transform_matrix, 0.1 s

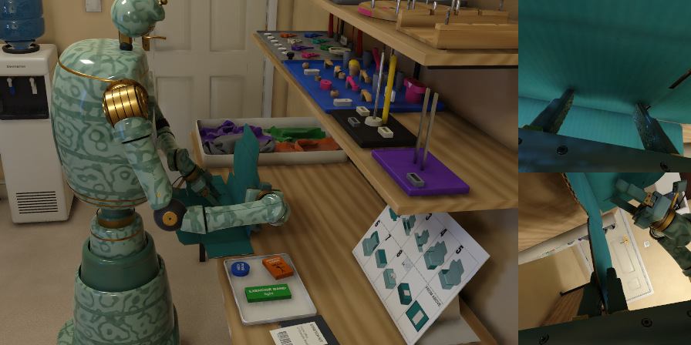R 444 -147 899, -6 98 -17, -99 -3 17, 8. L 351 49 758, 65 -4 -76, 7 100 0, 80. Base. Camera 116 -1636 1689, 20 88 -43, 98 -20 4
right matrix: -0.162 -0.985 -0.059 0.444 -0.179 -0.030 0.983 -0.147 -0.970 0.170 -0.172 0.899; gripper: 0.008
left matrix: -0.758 0.068 0.648 0.351 0.051 0.998 -0.044 0.049 -0.650 0.000 -0.760 0.758; gripper: 0.080
base: 0.000 0.000 0.000

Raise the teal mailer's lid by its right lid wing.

right matrix: -0.382 -0.924 -0.030 0.477 -0.180 0.043 0.983 -0.147 -0.907 0.380 -0.183 0.891; gripper: 0.009
left matrix: -0.765 0.061 0.641 0.351 0.048 0.998 -0.038 0.049 -0.642 0.001 -0.767 0.753
